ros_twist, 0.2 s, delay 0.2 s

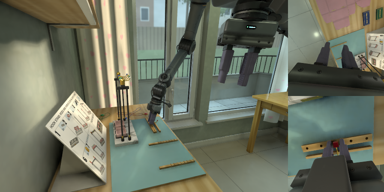R 325 -291 38, 25 -6 -97, -11 -99 3, 21. L 342 245 404, 16 0 -99, 81 -57 13, 34. Base. Camera 654 490 472, -33 -90 -30, -94 35 -2

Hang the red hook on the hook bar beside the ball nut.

right_twist: {linear: {x: 0.002, y: 0.001, z: 0.035}, angular: {x: 0.00, y: 0.00, z: 0.00}}
right_gripper: {position: 0.000}
left_twist: {linear: {x: 0.000, y: 0.000, z: 0.000}, angular: {x: 0.00, y: 0.00, z: 0.00}}
left_gripper: {position: 0.034}
cmd_vel: {linear: {x: 0.000, y: 0.000}, angular: {z: 0.00}}
